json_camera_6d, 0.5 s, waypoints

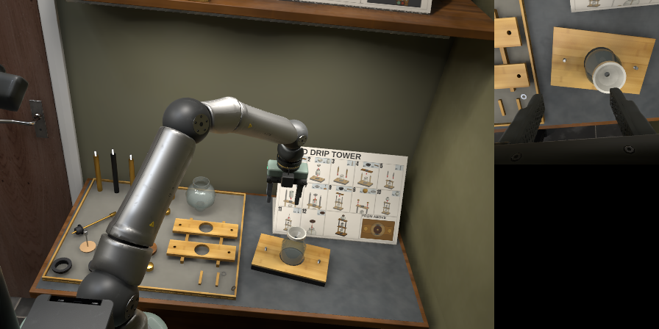R 104 100 1394, -8 81 59, 100 9 1, 71. Base. Camera 1910, 8 -81 -59
{"arm": {"position": [0.104, 0.100, 1.394], "rotation": [0.039, -0.585, 0.810, 0.996, 0.087, 0.015], "gripper": 0.071}, "base": [0.000, 0.000, 0.000]}

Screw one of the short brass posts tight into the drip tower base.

{"arm": {"position": [0.006, 0.067, 1.424], "rotation": [0.043, -0.585, 0.810, 0.995, 0.097, 0.017], "gripper": 0.068}, "base": [0.000, 0.000, 0.000]}
